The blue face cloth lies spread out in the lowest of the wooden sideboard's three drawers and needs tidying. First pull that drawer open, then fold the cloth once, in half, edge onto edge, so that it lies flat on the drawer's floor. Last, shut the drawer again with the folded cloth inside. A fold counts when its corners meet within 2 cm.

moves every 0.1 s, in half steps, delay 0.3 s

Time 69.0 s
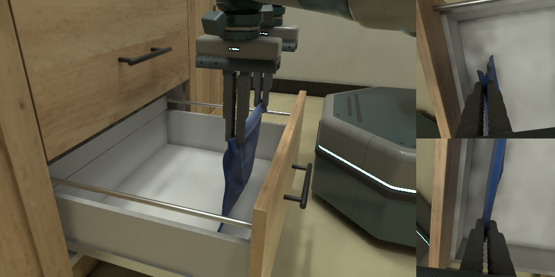C524 R530559427500600500406500534007e546492510 L511558380500600500406500534007e558495310

R504492498 L504492500
hold
hold
hold
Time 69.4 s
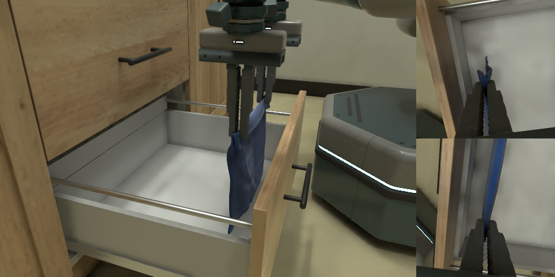C524 R531556427500600500406500533007e545491510 L513556380500600500406500534007e559492309

hold
hold
hold
R503498501498500501500
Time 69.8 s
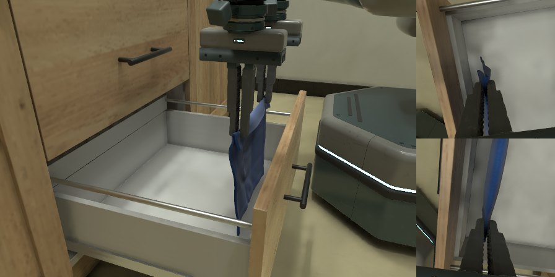C524 R531556426500600500406500534007e545491510 L513556380500600500406500534007e559492309

hold
hold
R500498500
hold
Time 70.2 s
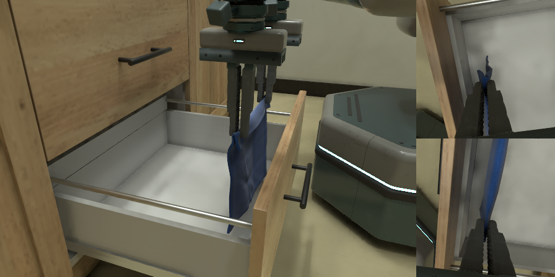C524 R531556426500600500406500533007e545491510 L513556380500600500406500534007e559492309

hold
hold
hold
hold
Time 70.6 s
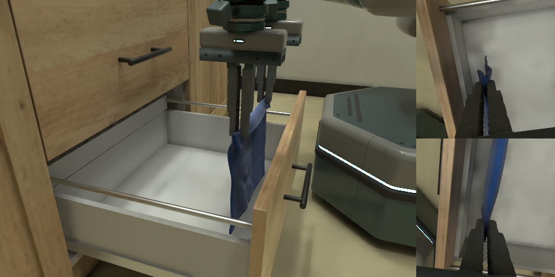C524 R531556426500600500406500534007e545491510 L513556380500600500406500534007e559492309

hold
hold
hold
hold
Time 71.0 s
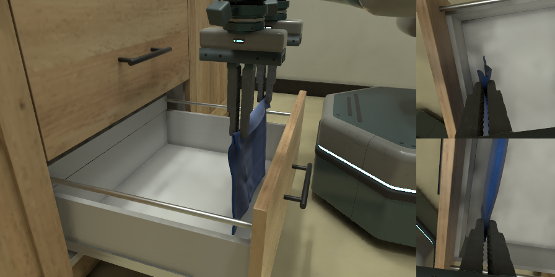C524 R531556426500600500406500534007e545491510 L513556380500600500406500534007e559492309

hold
R498500501 L500500500
R496502502 L498502501
R495506503 L496504502
R493510504 L493508504
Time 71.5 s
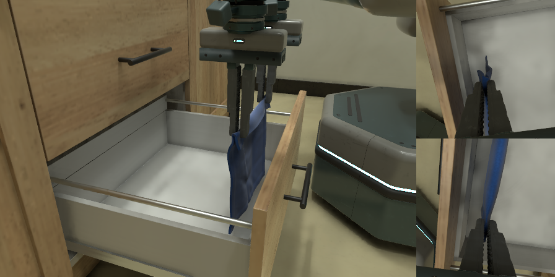C524 R531556426500600500406500534007e545491510 L513556380500600500406500534007e559492309

R489512505 L488510503
R487514506 L487512504
R484516508 L484514508
R482516509 L482516509
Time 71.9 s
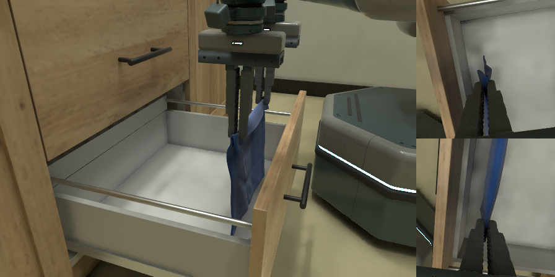C524 R530558427500600500406500534007e546492510 L512557380500600500406500534007e558494310

R478516509501500502500 L480518510499500503500
R478516509 L478516509
R476516510 L477516511
R475518508502500504500 L474518511502500504500
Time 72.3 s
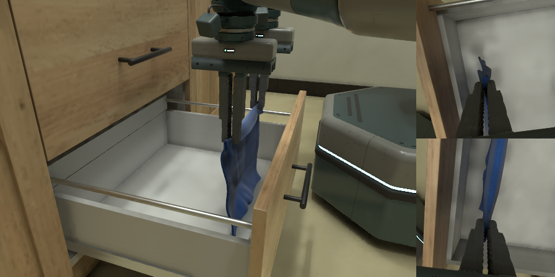C524 R527561428500600500406500534007e546493511 L509560381501600500406500534007e557497311

R473518509 L474518511
R475520508500500504500 L473518509502500504500
R474520511500500504500 L473520509500500504500
R474522511500500504500 L474520511501500506500
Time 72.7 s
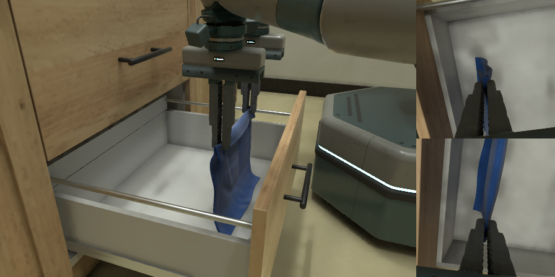C524 R522564430499600500406499534007e546494511 L505564383499600500406499534007e555502314

R472524511501500506500 L474522511
R471526510 L471524510503500505500
R471526510503500505500 L471528510503500505500
R471528510 L473530509501500506500
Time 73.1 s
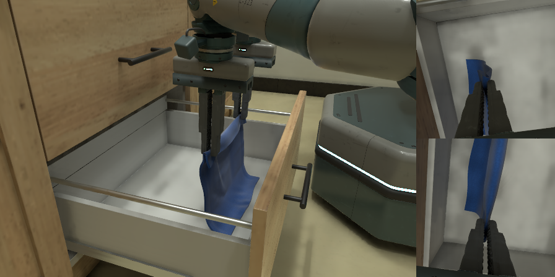C524 R517568431497600501406497533007e546496511 L500568384497600501406497534007e553506317

R472528511503500505500 L473530509
R470530512 L471532510500500504500
R472530511500500504500e503508496 L469530510503500505500
R473530513500500504500 L470530512
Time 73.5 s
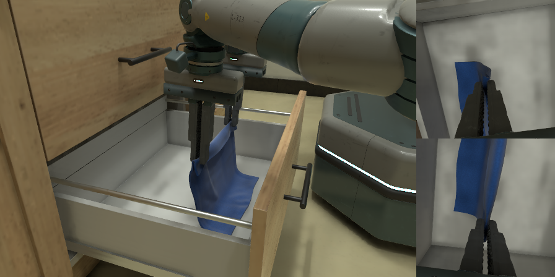C524 R512573433494600502406494533007e547498510 L494573386494600502406494534007e552510319

R473530513501500506500 L470530512500500504500
R474530511 L470530512500500504500
R474528511 L473528509
R476526510502500504500 L475524508502500504500
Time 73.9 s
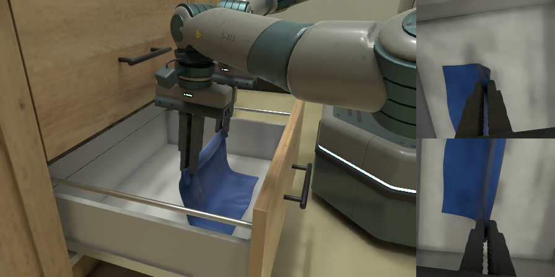C524 R507579435492600503406492533007e547500509 L489579388492600503406491534007e551515323

R478524509 L478522506
R481522507 L479520508500500504500
R485518505499500503500 L483516506
R487514504 L487514506
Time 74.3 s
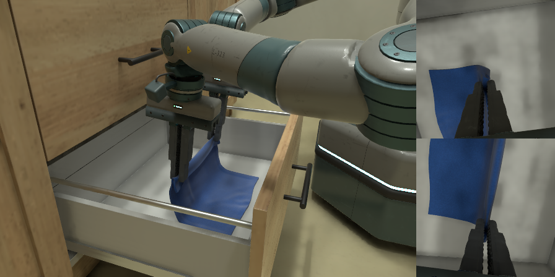C524 R502585437490599503406490533007e548502508 L484585390491599504406490534007e549519327

R491510504 L491508504
R495506503501500502500 L495506503501500502500
hold
hold
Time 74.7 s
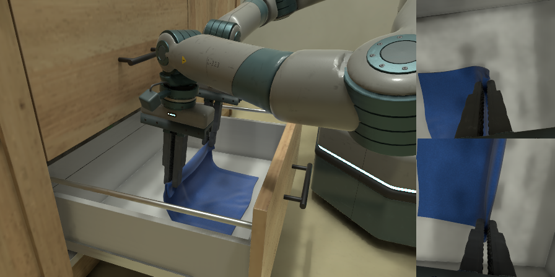C524 R498589438489599503406488533007e549504507 L480589391489599504407488534007e548521329

hold
L501496502
hold
hold
R504498500499500498500 L503498501499500498500
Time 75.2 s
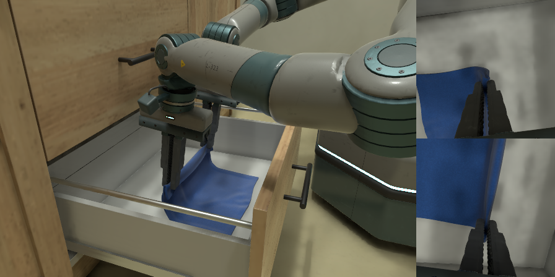C524 R498590438488599504407488533007e549505506 L480590391489599504407488534007e548522329

R508500498498500496500 L506500499498500496500
R513500498497500495500 L510502497497500495500
R514502497497500495500 L515502495497500495500
R517502494496500493500 L517502494496500493500
R521504492498500492500 L521502492496500493500
R522504491497500490500 L522504494497500490500
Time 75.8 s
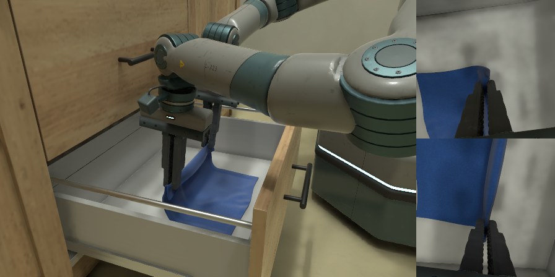C524 R499591438490599503406490533007e549505506 L480590391491599503406490534007e548522330

R523504493497500490500 L523504493497500490500
R524504495496500491500 L523504493497500488500
R524506495496500491500 L523504493495500489500
R524506495495500489500 L523506493495500489500
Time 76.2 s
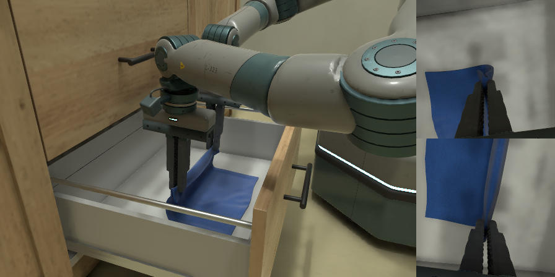C524 R502592437495600502406495533007e550507506 L484591390495600502406495534007e548522330

R525508492497500488500 L523508493495500489500
R523508493497500488500 L523508493497500488500
R522508491497500488500 L523508493497500488500
R523508493497500488500 L522510491497500488500
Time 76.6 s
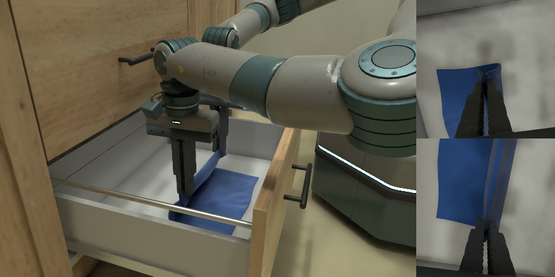C524 R506593436502600499406502533007e550509507 L488593389502600499406502534007e548523330

R523510493495500489500 L522510491495500489500
R522512494494500487500 L521510492495500489500
R519512493496500487500 L520510495494500487500
R519514493496500487500 L520512495496500487500
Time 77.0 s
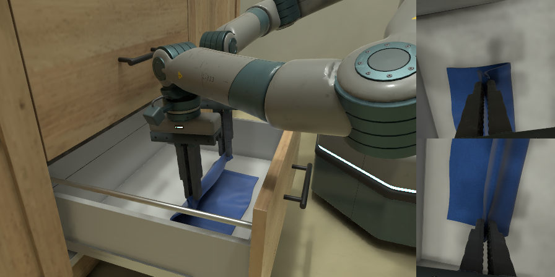C524 R511595434509600497406510533007e551511505 L492595387510599497406510534007e547523331

R521514492496500487500 L518514496496500487500
R518516496495500489500 L517514494496500487500
R515514495495500489500 L515514495495500489500
R513514496496500491500 L514512493495502489500
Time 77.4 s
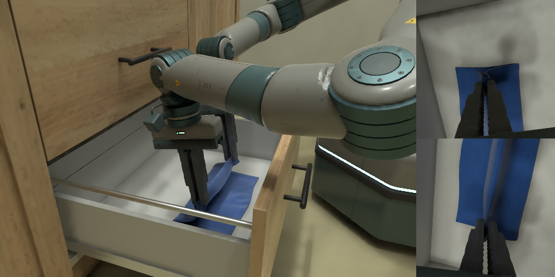C524 R514597433517598494407519533007e553513503 L496597386517598494407518533007e547525333

R511512495497500490500 L513512494496502491500e493502508
R509510496498500492500 L509510496496500493500
R505506497497500495500 L507506496497500495500
R504504500 L506502499
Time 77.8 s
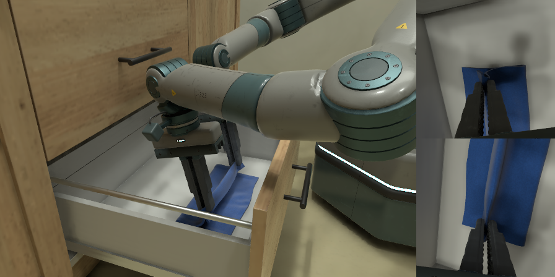C524 R517601432525596491409526532007e554516501 L499600385525596491409527533007e546526335

R503502501499500498500
Re499494494
hold
hold
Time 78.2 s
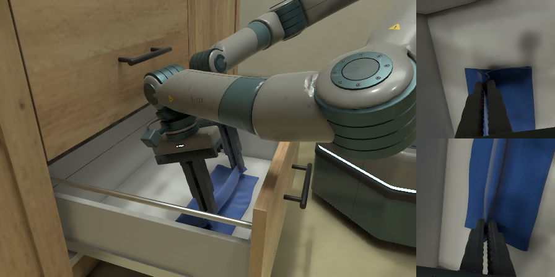C524 R518602431528595489410530532007e555517499 L500602384529595489411531533007e544527336

hold
R502498499 L502498499
R504500500 L504500498
R506502499 L504504500
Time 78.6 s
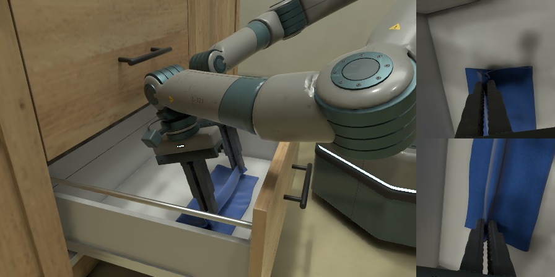C524 R519603431529595489410531532007e555517499 L500602384529595489411531533007e545527336

R506504499 L506506499499500498500
R506508499 L506508499
R506510499 L508508498
R506510499 L506510499
R505508497 L504510498501500502500
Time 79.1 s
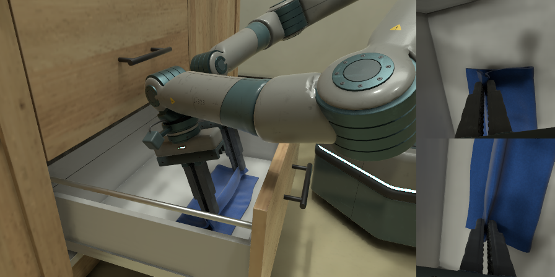C524 R519603431529595489410531532007e555517499 L501603384529595489411531533007e545527336

R504508498501500502500 L502508499502500504500
R502508499502500504500 L500508500503500505500
R500508500501500506500 L498506501503500505500
R498506501502500508500 L496506502502500508500
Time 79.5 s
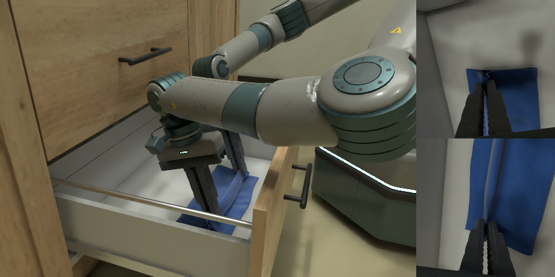C524 R520606431529595489410531532007e555518499 L502605384530595489411532532007e546528336

R497504504503500510500 L496504502503500510500
R496502502503500512500 L496504502503500512500
R497502504504500513500 L496502502505500515500
R496502502505500515500 L498502501506500517500
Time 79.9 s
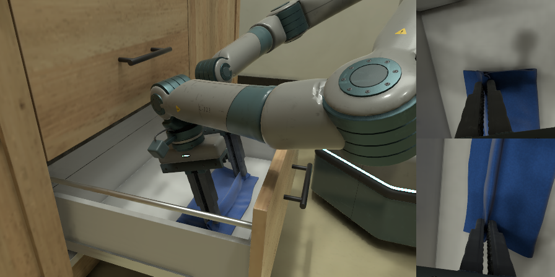C524 R520607431526596490409528532007e556519499 L502607384526596491410528533007e547528335

R498502501506500517500 L497502499506500517500
R500502500507500519500 L500502500506500517500
R501502502506500517500 L500502500506500517500
R501500502506500517500 L503500501506500517500
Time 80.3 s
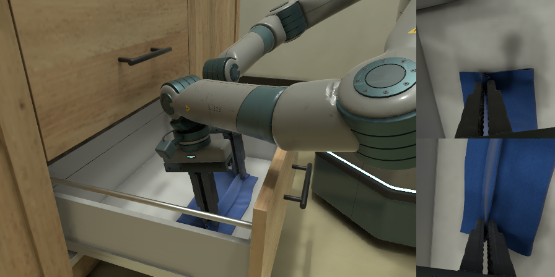C524 R519608431518598493408520533007e555519502 L501608384518598493408519534007e550527331

R501500502505500515500 L501500502507500514500
R502498499504500513500 L502500499506500513500
R502500499503500510500 L502500499504500509500
R502500499503500505500 L502500499502500508500
